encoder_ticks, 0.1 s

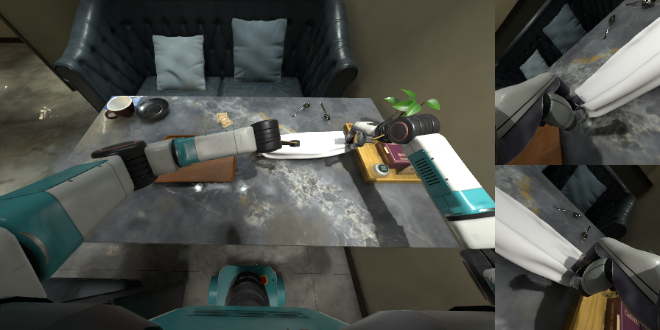R joints 12 46 -7 95 44 -60 5, 527 -390 62, 1 0 -100, 100 8 1, 0, tips 16 40 121, 23 56 121, 6 55 123, -8 29 64, -17 31 57. L joints 54 17 -80 99 15 -88 82, 499 -47 63, 1 0 -100, -100 -8 -1, 0, tips 18 -43 120, 24 -56 122, 6 -53 122, -8 -29 64, -17 -31 57. Torso joints 409. Camera 115 1 563, 53 1 -85, 2 -100 0
2187,2575,1964,3133,2551,1368,2107,0,16,40,121,23,56,121,6,55,123,-8,29,64,-17,31,57,2657,2236,1140,3174,2217,1047,2983,0,18,-43,120,24,-56,122,6,-53,122,-8,-29,64,-17,-31,57,409

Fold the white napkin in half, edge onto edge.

2117,2592,1990,3168,2557,1385,2117,0,16,52,117,22,49,119,5,49,120,-8,29,63,-16,31,57,2639,2240,1110,3205,2200,1031,3019,0,17,-52,117,22,-49,120,6,-47,119,-8,-29,63,-17,-31,57,409
